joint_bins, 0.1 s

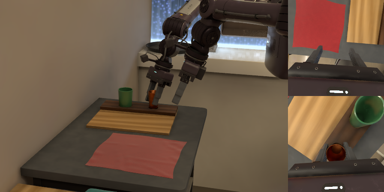R joints 102 25 -115 96 -53 -3 129, 551 -44 53, 29 18 -94, 52 -85 -1, 42. L joints 119 63 -110 125 -75 -2 143, 466 234 162, 34 -5 -94, -15 -99 0, 74. Torso joints 729. Base. Camera 523 1444 543, 4 -95 -30, -100 -5 2

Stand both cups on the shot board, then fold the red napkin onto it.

126 128 127 127 129 127 127 71 128 128 128 128 128 128 128 173 128 128 128 128
